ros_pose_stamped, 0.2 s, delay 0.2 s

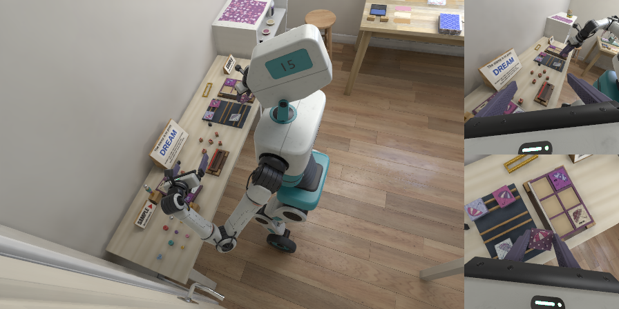R 390 -308 73, 34 -19 -92, -53 -84 -2, 57. L 378 251 256, 30 -83 -47, -82 -47 31, 128. Base. Camera -103 641 1181, 30 -44 -85, -91 -39 -12
right_pose: {position: {x: 0.3899, y: -0.3083, z: 0.0733}, orientation: {x: 0.941, y: -0.275, z: 0.192, w: 0.046}}
right_gripper: {position: 0.0569}
left_pose: {position: {x: 0.3776, y: 0.2508, z: 0.2557}, orientation: {x: 0.778, y: -0.358, z: 0.363, w: 0.367}}
left_gripper: {position: 0.1280}
base: {forward: 0.0000, left: 0.0000, turn_left: 0.000}

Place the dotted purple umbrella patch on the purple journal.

right_pose: {position: {x: 0.3935, y: -0.3308, z: 0.0779}, orientation: {x: 0.980, y: 0.035, z: 0.192, w: -0.023}}
right_gripper: {position: 0.0510}
left_pose: {position: {x: 0.3776, y: 0.2506, z: 0.2557}, orientation: {x: 0.778, y: -0.358, z: 0.362, w: 0.367}}
base: {forward: 0.0001, left: 0.0000, turn_left: 0.000}
